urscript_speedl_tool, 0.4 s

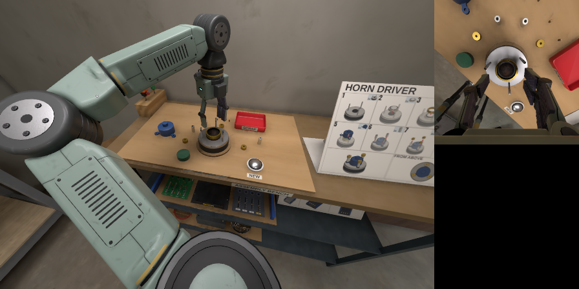R -15 299 432, 0 100 0, 78 0 63, 67. Base. Camera 436, 0 70 71, 100 0 0

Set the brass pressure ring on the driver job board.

speedl(in_tool([-0.001, 0.001, 0.041, 0.00, 0.00, 0.00]), a=5)
rq_move(112)
set_base([0.000, 0.000, 0.000])
